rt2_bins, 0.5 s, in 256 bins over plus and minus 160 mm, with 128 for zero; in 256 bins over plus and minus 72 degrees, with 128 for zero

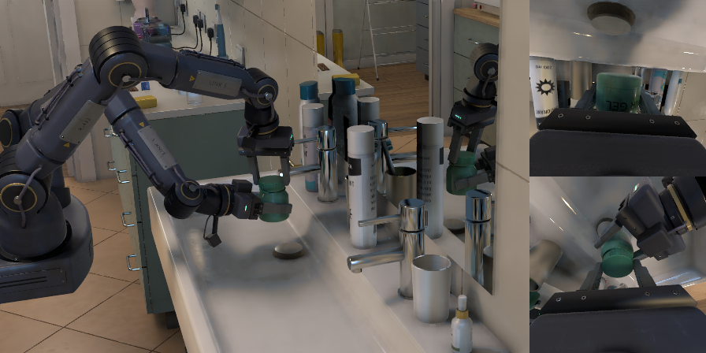R 573 -134 174, 14 24 -96, -88 47 -1, 56. L 585 -131 115, 94 22 -26, -23 97 0, 67. Camera 188 -1894 792, 20 93 -32, 97 -23 -6

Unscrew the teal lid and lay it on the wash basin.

0 129 128 148 128 128 138 147 128 128 128 128 128 129 123
